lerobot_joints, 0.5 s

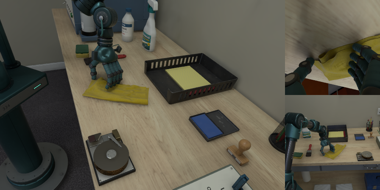R joints -24 29 102 20 50 18, 540 143 22, 4 -22 -98, 99 -15 7, 82, tips 0 -52 144, 35 51 146, 12 48 147, -12 47 147, -35 47 146. Camera 897 -433 483, -23 75 -62, 93 36 9
{"j1.pos": -24.1, "j2.pos": 28.8, "j3.pos": 102.4, "j4.pos": 19.7, "j5.pos": 50.3, "j6.pos": 17.9, "grip.pos": 65, "thumb_x.pos": 0.0, "thumb_y.pos": -52.5, "thumb_z.pos": 143.8, "index_x.pos": 34.5, "index_y.pos": 50.9, "index_z.pos": 146.3, "middle_x.pos": 11.5, "middle_y.pos": 47.6, "middle_z.pos": 146.8, "ring_x.pos": -11.5, "ring_y.pos": 47.4, "ring_z.pos": 147.0, "little_x.pos": -34.5, "little_y.pos": 47.2, "little_z.pos": 146.3}

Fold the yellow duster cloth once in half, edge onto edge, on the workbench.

{"j1.pos": -23.7, "j2.pos": 30.3, "j3.pos": 99.9, "j4.pos": 20.3, "j5.pos": 51.4, "j6.pos": 16.8, "grip.pos": 61, "thumb_x.pos": 0.0, "thumb_y.pos": -47.4, "thumb_z.pos": 144.3, "index_x.pos": 34.5, "index_y.pos": 47.7, "index_z.pos": 146.5, "middle_x.pos": 11.5, "middle_y.pos": 47.3, "middle_z.pos": 146.2, "ring_x.pos": -11.5, "ring_y.pos": 47.3, "ring_z.pos": 146.3, "little_x.pos": -34.5, "little_y.pos": 47.6, "little_z.pos": 146.3}
